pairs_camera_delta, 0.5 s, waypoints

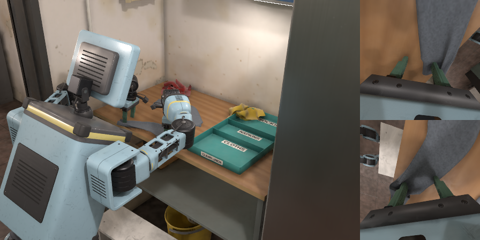R -62 73 1881, -11 87 48, 17 -46 87, 67. L -272 -11 2037, -13 84 53, -47 42 -78, 61. Base. Camera 969, 0 -88 -47

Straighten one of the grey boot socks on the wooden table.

R: position x=-1 y=+2 z=-6 rotation rx=+0.2 ry=+0.0 rz=+0.0 grip=+13 | L: position x=-3 y=+2 z=-4 rotation rx=-0.1 ry=+0.1 rz=-0.1 grip=+11 | base forward=+0 left=+0 turn_left=+0.0
